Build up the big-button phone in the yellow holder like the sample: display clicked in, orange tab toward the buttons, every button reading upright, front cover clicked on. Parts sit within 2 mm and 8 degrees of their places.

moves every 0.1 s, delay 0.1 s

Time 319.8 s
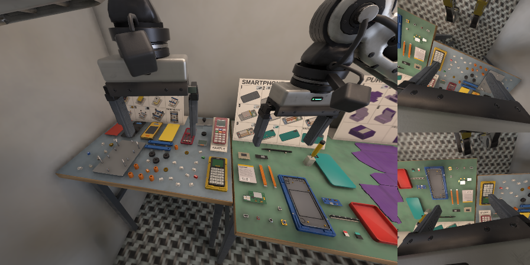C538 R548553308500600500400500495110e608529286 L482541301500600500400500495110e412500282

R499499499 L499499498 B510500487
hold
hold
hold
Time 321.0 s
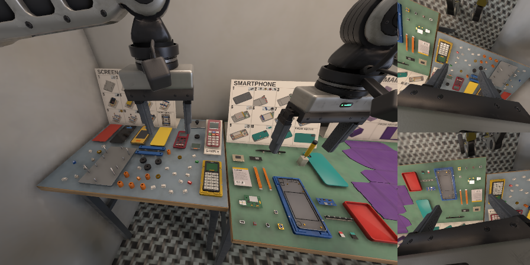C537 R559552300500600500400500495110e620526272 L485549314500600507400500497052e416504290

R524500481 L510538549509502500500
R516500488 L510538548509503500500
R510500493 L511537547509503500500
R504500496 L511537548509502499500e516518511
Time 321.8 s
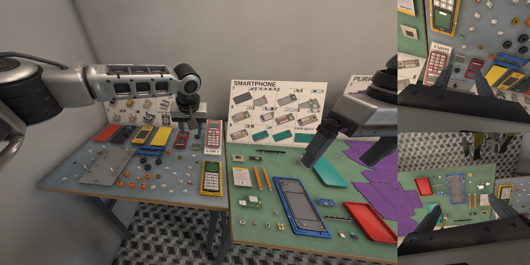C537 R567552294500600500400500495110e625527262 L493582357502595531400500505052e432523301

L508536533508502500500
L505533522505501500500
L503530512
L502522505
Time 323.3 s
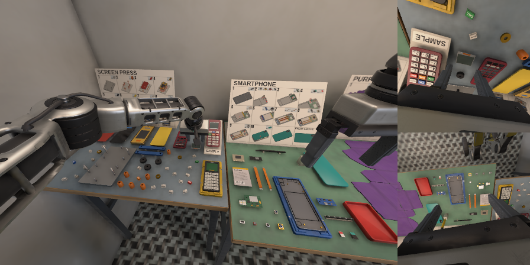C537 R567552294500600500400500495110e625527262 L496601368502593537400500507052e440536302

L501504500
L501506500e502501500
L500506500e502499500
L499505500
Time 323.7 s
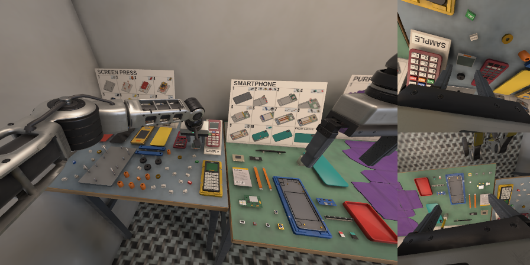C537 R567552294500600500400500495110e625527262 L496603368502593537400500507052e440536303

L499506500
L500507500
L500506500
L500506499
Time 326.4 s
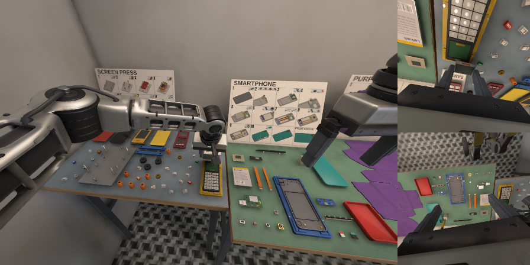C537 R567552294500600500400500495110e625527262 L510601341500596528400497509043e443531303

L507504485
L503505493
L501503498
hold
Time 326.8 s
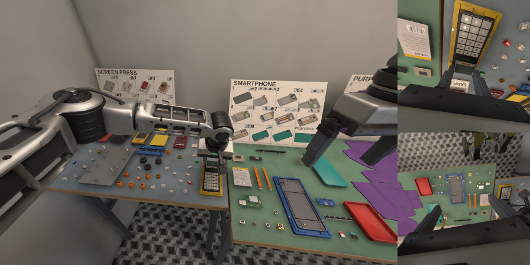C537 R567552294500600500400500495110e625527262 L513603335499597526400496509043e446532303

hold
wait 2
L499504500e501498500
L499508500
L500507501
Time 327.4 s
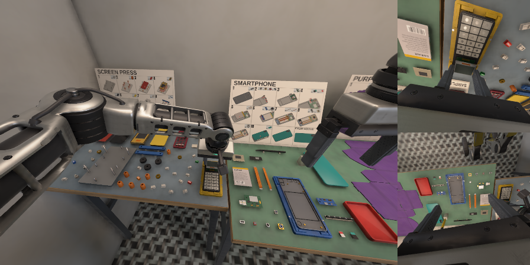C537 R567552294500600500400500495110e625527262 L512603335499597526400496509043e446532303

L500505501
L500503500500501500500
hold
L500501500
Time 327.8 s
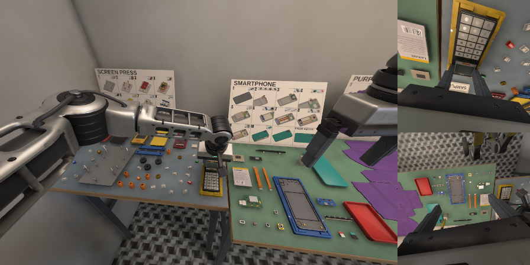C537 R567552294500600500400500495110e625527262 L512606335499596526400496509043e446533303

L501502500
L501502501
L502502501
hold
L501502501
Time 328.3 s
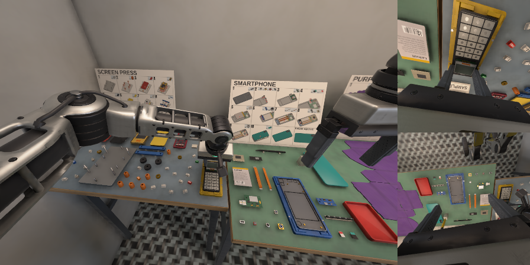C537 R567552294500600500400500495110e625527262 L513606336499597526401496510043e446533303

hold
hold
hold
L500500500
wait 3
L500500500500500500514
L500500500500500500507
hold
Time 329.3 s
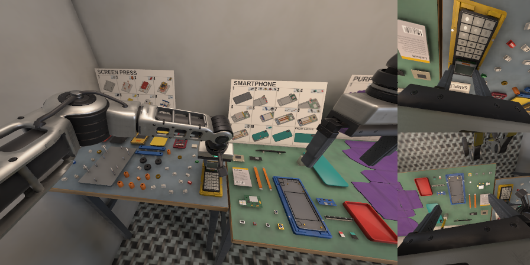C537 R567552294500600500400500495110e625527262 L513605335499597526401496510055e446533303

hold
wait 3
L501501500
L501500500
L500498500
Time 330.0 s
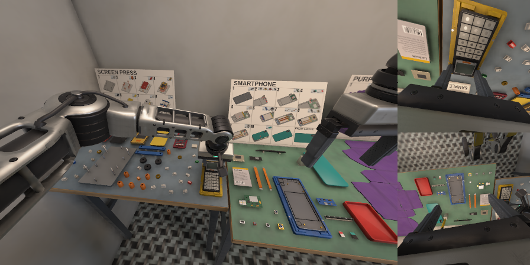C537 R567552294500600500400500495110e625527262 L513606335499597526401496510050e447533303

L499497500498500500500
L499498498491500500500
L499499497486499500500
L500498496485500499500
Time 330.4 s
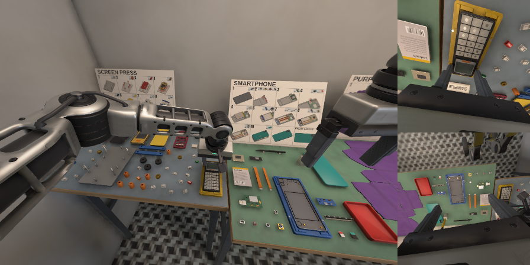C537 R567552294500600500400500495110e625527262 L513605335499599515400498509050e447535303

L500498496487500499500
L500499497491500500500
L500500498495500500500
hold
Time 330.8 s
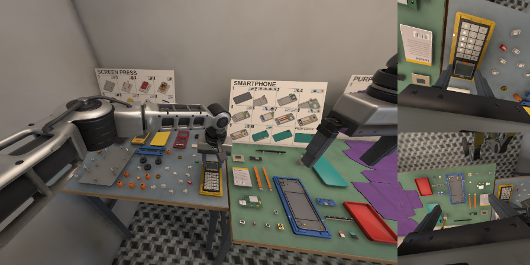C537 R567552294500600500400500495110e625527262 L513604334500600501400500510050e448537303

hold
hold
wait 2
L500500501500499500469
hold
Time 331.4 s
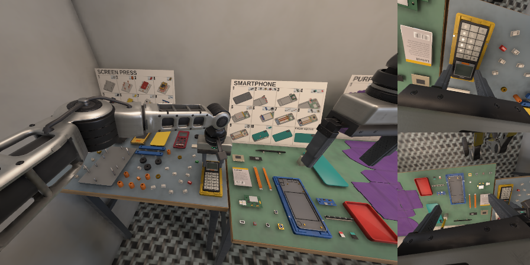C537 R567552294500600500400500495110e625527262 L513604334500600500400500509036e448537303

L500502500
L499503500
L499504500
L500504500
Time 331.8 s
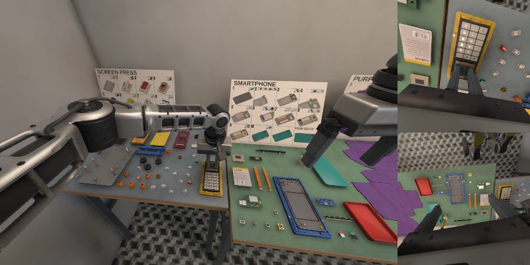C537 R567552294500600500400500495110e625527262 L512605334500600500400500509019e448537303

L501503500
L501502500
L500502500
hold
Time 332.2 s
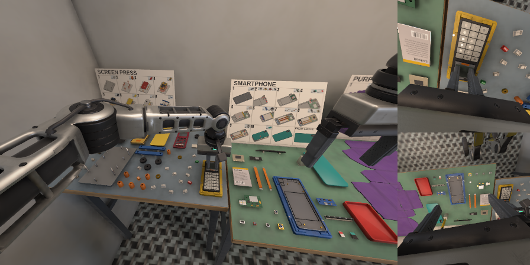C537 R567552294500600500400500495110e625527262 L513606334500600500400500509019e449538303

L500502500
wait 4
L500499500
L499494500500502500500
L494489501500507500500
L488487502501515500500
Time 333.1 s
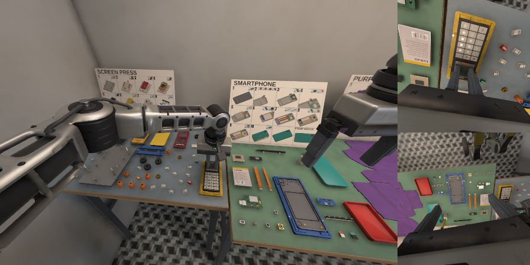C537 R567552294500600500400500495110e625527262 L512605334500600500401500512019e448538303

L478491503502528499500e476491501
L470495503503540499500e468492499
L467498501503545499500e464496497
L467500500502546498500e463501495
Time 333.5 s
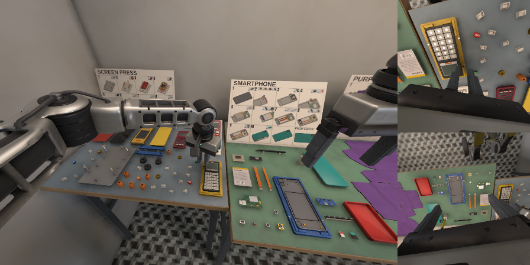C537 R567552294500600500400500495110e625527262 L500601335503600504422500563019e434534302

L467500501501546497500e463501492
L467500500501547497500
L466499500501547497500
L466499500501547497500
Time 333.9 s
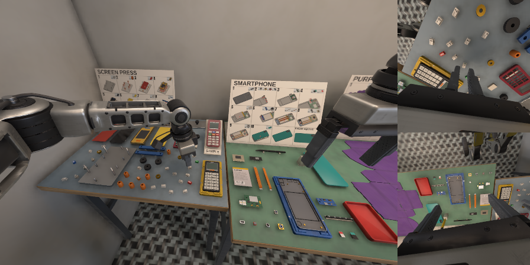C537 R567552294500600500400500495110e625527262 L487601334509600502473500596019e422535299

L466500500500546497500e474503489
L466500500499546497500e477500489
L466500500499547497500
L466500499499547498500
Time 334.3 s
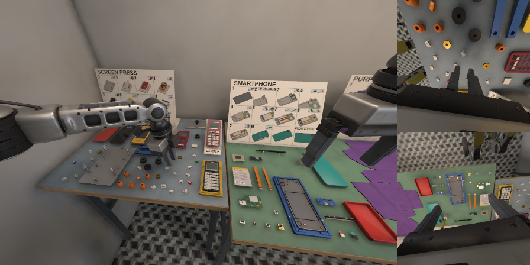C537 R567552294500600500400500495110e625526262 L472601334513599494541500591019e410536294

L466499499498547498500
L465499500497547498500
L464499500497547499500e494497496
L464499499497546499500e494495496
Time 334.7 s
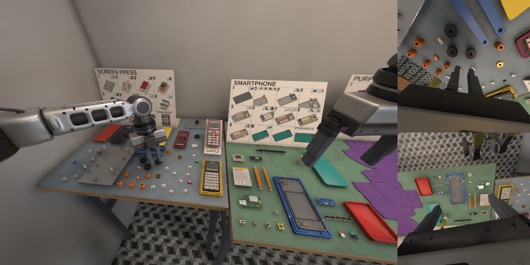C537 R567552294500600500400500495110e625527262 L457600334508598483590500543019e405538290

L467499499497543500500e495496497
L470500498497539500500
L476500500498533500500
L482500502499525500500
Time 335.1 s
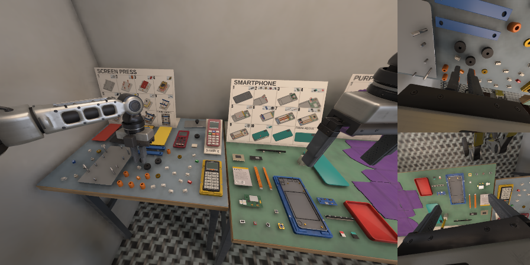C537 R567551294500600500400500495110e625526262 L442599333495597478597499477019e402536288

L489503501499515501500
L494504501499507501500
L498503501
hold
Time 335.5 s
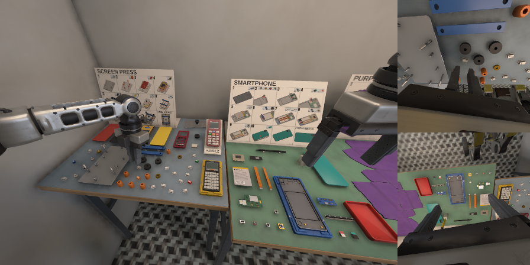C537 R567552294500600500400500495110e625526262 L439601333491597477593500463019e402536288

hold
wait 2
L500502500
L501504499
L501505499
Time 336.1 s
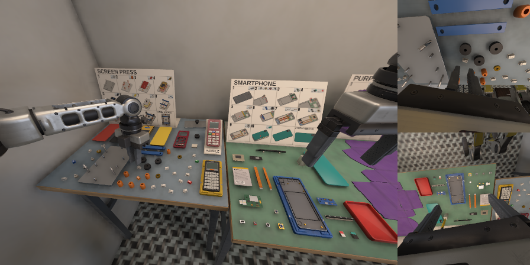C537 R567552294500600500400500495110e625526262 L439602333491597477593500463019e402537288

L500506500
L500506500
L500506500
L501506501
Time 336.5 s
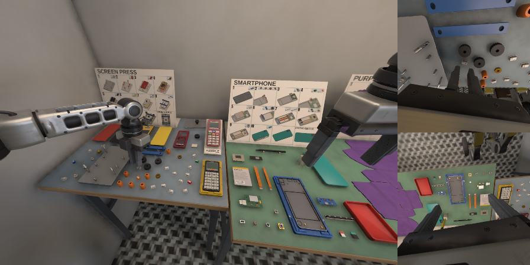C537 R567552294500600500400500495110e625526262 L439604333491597477593500463019e402538289

L501506501
L501506500
L500506499
L500506499
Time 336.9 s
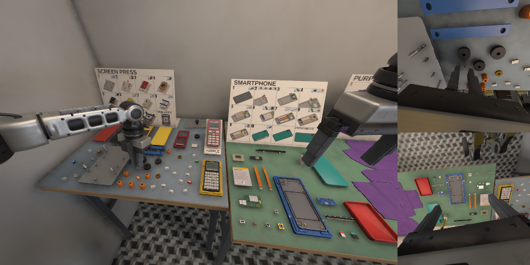C537 R567552294500600500400500495110e625526262 L439607333491597477593500463019e402539289

L500506500
L500506500
L500505499
hold
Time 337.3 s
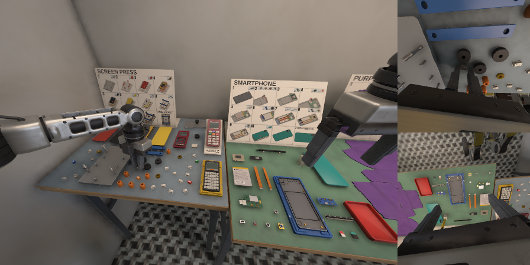C537 R567552294500600500400500495110e625526262 L439609333491597477593500463019e403540289

hold
hold
hold
L499501500
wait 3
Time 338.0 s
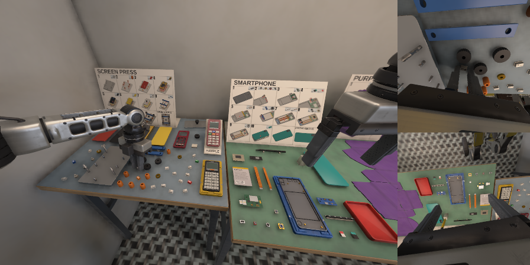C537 R567552294500600500400500495110e625526262 L439610333491597477593500463019e402541289

hold
hold
L500499500500500500492
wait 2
L500500500500500500495
hold
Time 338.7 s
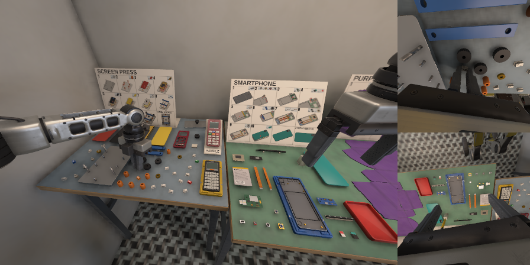C537 R567552294500600500400500495110e625526262 L439609333491597477593500463012e402540289

L500500500500500500495
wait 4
L500494501
L501484501e500489501
L506479498501493500500
L515482494502480501500
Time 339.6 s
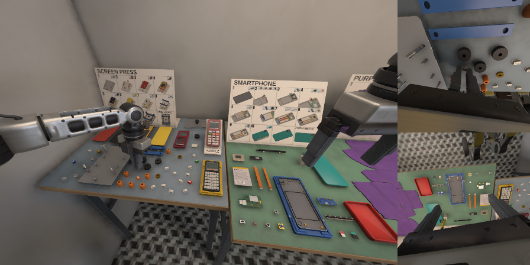C537 R567552294500600500400500495110e625526262 L439606333491597477593500463012e402538289

R500500500 L524488492502468501500
L532494491503461501500
L536499490503457502500e503499502
L536501490502455503500e506498504
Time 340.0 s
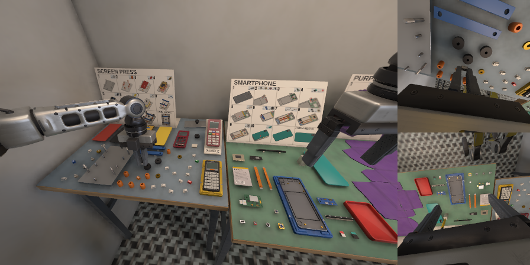C537 R568552294500600500400500495110e625526262 L451600330500598480599502513012e402536289

L536501491502455503500e506499504
L535501491501455503500e508500505
L534500491500455504500e511498507
L534500491500455504500
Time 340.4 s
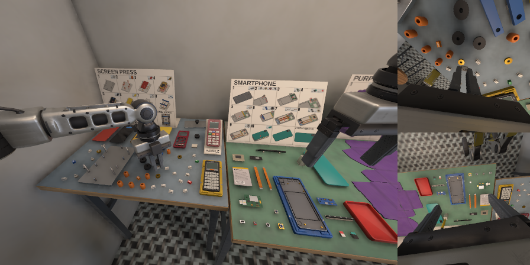C537 R568552294500600500400500495110e625527262 L467601326508599485568506573012e406536292

L534500491500455504500
L534499491499455504500
L533500490498455503500
L533500490497456502500e520497509
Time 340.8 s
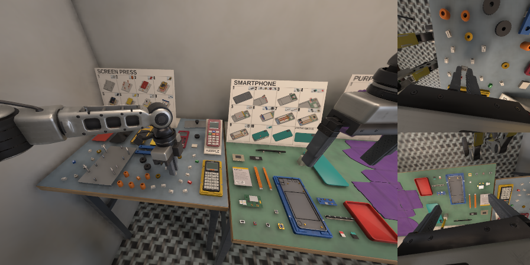C537 R568552294500600500400500495110e625527262 L480601323510599489516509598012e412536295

L533500491497455502500
L533500491497455502500
L534500490496455501500
L535498490496455501500e525497508
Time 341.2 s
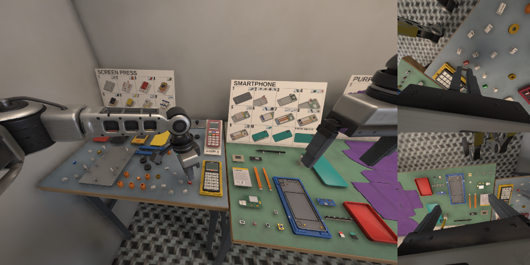C537 R568552294500600500400500495110e625527262 L494602319512599493451512586012e421536298

L533498491496457500500e524495506
L529499492496461499500
L524500493497466499500
L520500494498473499500
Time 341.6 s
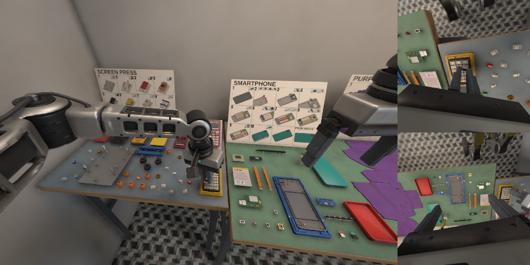C537 R567552294500600500400500495110e625527262 L508601315515599496409516539012e431534301

L514502495499481499500
L507504497499490500500
L502504498499496500500
hold
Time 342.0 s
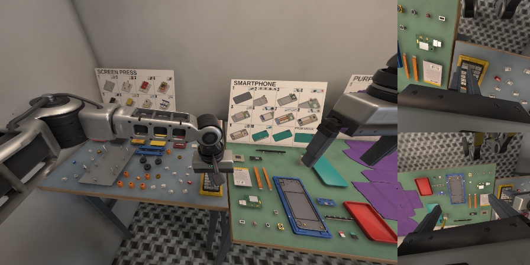C537 R567552294500600500400500495110e625527262 L515602313517599498402517510012e435535302

L499501500
hold
hold
L500500499
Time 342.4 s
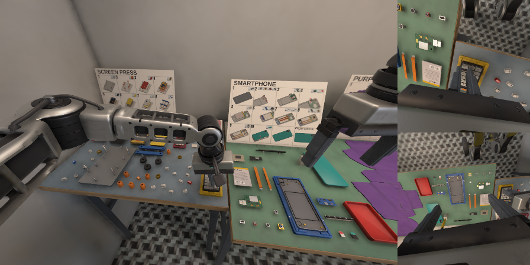C537 R568552294500600500400500495110e625527262 L515602313517598498402517509012e435535302

hold
hold
hold
L500502501
L501505501
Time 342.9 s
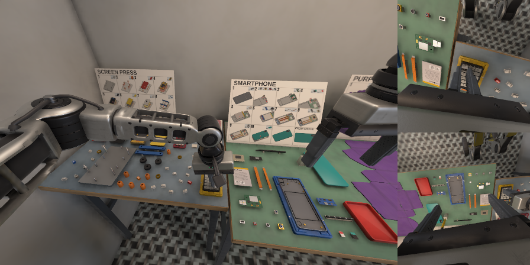C537 R568552294500600500400500495110e625527262 L515603313517598498402517509012e435536302

L501506500
L500505500
L500504500
L500503500
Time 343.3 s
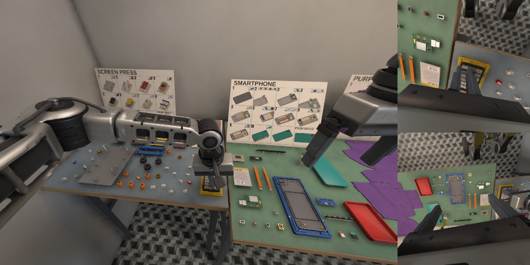C537 R568552294500600500400500495110e625527262 L515605313517598498402517509012e436537302

L499501501
L499500502
L499500502
L499500501
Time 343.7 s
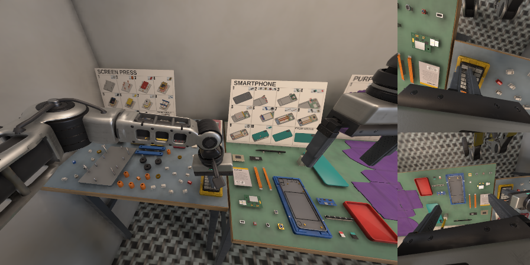C537 R568552294500600500400500495110e625527262 L515605313517598498402517509012e436537302

hold
L499500500
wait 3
L499500500500500500514
L499500500500500500507
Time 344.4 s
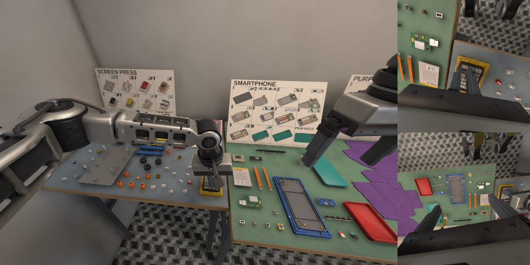C537 R568552294500600500400500495110e625527262 L514605313517598498402517509014e435537302

hold
hold
L501500500
hold
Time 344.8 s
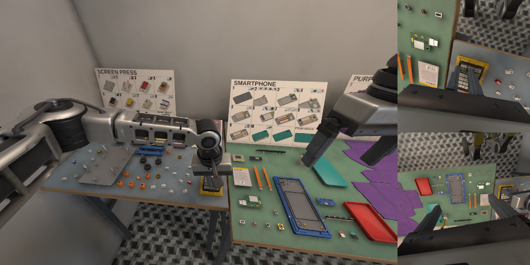C537 R568552294500600500400500495110e625527262 L514605313517598498402517509019e435537302

L500498500
L500495501
L499488501
L496479500e495485499
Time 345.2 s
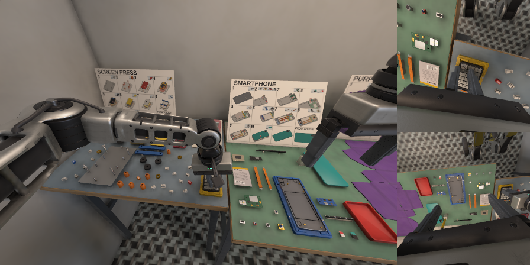C537 R568552294500600500400500495110e625527262 L514604313517598498402517509019e435536302

L483475501501499500500
L464478502502498501500
L449486503503497502500
L442494503503497502500
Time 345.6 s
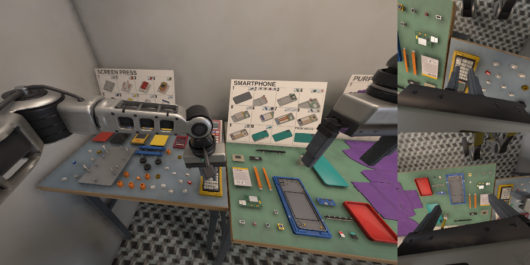C537 R568552294500600500400500495110e625527262 L503594314516599501402516507019e421529298

L441499504503497502500e450495478
L442500505503497503500e453496475
L442500506502497503500e456498472
L442500506502497503500e459497469
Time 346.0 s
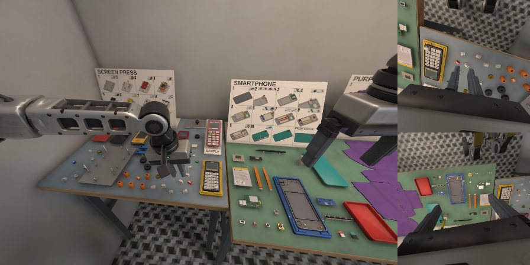C537 R568552294500600500400500495110e625527262 L478593315513599506401513504019e400528287

L442500506503496502500
L442499507503496502500
L441500506503497503500
L441502503503497503500
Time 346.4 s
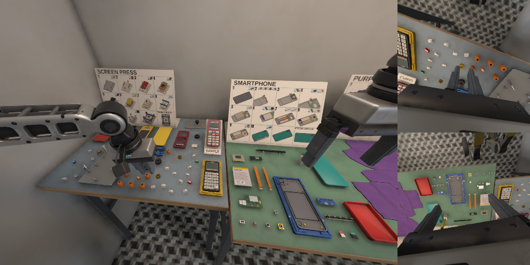C537 R568552294500600500400500495110e625527262 L452593318510599511401510499019e385529271

L441501501503496503500
L440498502503496503500e480501461
L440497503502497503500
L440499504502497503500
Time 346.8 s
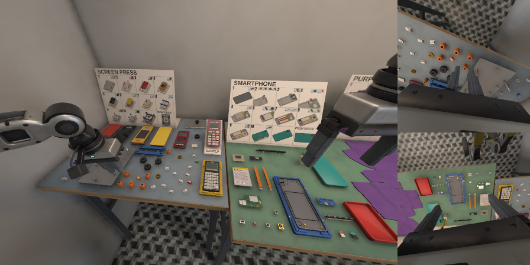C537 R568552294500600500400500495110e625527262 L426593318505599516400507494019e375531253

L440500505503496503500
L438499506503496502500
L438499507503496502500
L441499507503496503500
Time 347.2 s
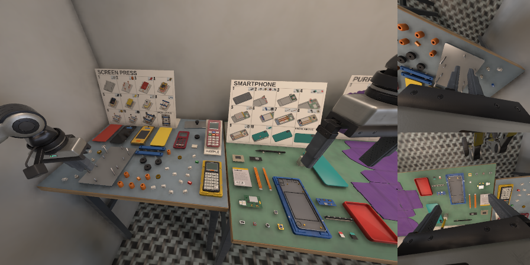C537 R568553294500600500400500495110e625527262 L402593320502598519401504490019e372533243

L445501506503497503500
L450503505502497503500
L464510504501497502500
L483520502
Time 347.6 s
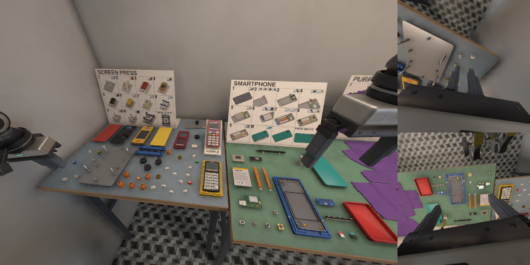C537 R568553294500600500400500495110e625527262 L376594322497597523401501484019e372534238

L496523501501500501500
L500516500
L501509500
hold
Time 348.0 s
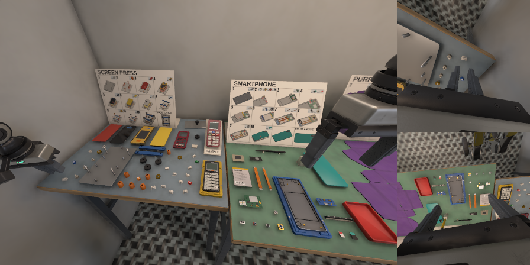C537 R568553294500600500400500495110e625527262 L373602323496597524401500484019e372535238

L500501500
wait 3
L501501499
L502501499500499500500
L502502499
